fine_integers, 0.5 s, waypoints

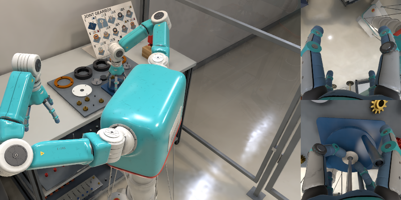R 315 -382 907, 0 0 -100, -94 -35 0, 26, tips 0 -21 111, 75 0 122, 0 19 111, -77 0 122. L 321 269 1206, 0 0 -100, 0 -100 0, 126, tips 0 73 123, 73 0 123, 0 -73 123, -73 0 123. Base. Camera -266 888 1947, 21 -74 -64, -94 -33 6
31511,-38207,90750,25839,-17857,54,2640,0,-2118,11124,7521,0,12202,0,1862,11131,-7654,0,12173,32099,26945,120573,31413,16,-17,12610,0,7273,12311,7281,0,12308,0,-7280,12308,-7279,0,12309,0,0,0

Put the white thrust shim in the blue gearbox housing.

31642,-38140,90782,25842,-17786,39,3158,0,-2425,11136,7533,0,12139,0,2164,11138,-7644,0,12180,32125,26960,120562,31411,13,-12,12610,0,7273,12311,7281,0,12308,0,-7280,12308,-7280,0,12308,1,1,0
